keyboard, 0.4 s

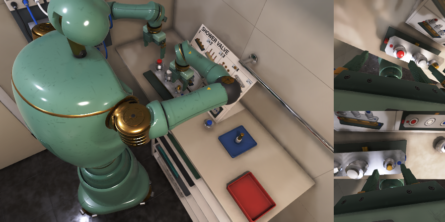R 106 834 706, 0 100 0, 70 0 -72, 59. L -22 777 880, 0 100 0, 70 0 -71, 110. Base. Camera 1762, 5 84 55, 100 -6 0

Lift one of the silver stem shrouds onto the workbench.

R> d1 f18 w1 x1
